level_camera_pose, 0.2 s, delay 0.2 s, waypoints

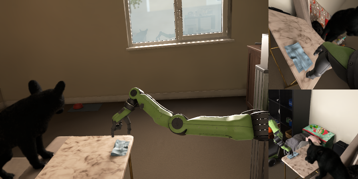R -128 570 1095, -5 100 -4, -94 -6 -35, 49, tips 15 5 124, 15 93 125, 6 44 75, -10 40 66. Camera 1221, -3 29 96, 99 10 0
R468642524495600496406494465049t500500500i500500500m500500500r500500500

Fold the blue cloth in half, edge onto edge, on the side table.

R468644524495600496406494465014t500522500i500473500
